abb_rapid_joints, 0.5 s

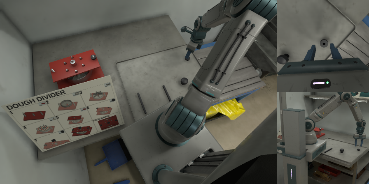R joints 66 44 22 104 -26 37 -56, 391 -384 62, 0 0 -100, 47 -88 0, 46. Torso joints 608. Base. Camera 18 224 809, 36 -24 -90, -51 -86 2
MoveAbsJ [65.7,44.2,21.8,104.4,-25.6,36.6,-56.4], vmax, fine, tool0;
g_MoveTo 45.7;
Set_torso [608.2];
Set_base [0.0,0.0,0.0];

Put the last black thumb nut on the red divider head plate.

MoveAbsJ [65.2,46.7,20.5,103.7,-26.6,34.5,-56.1], vmax, fine, tool0;
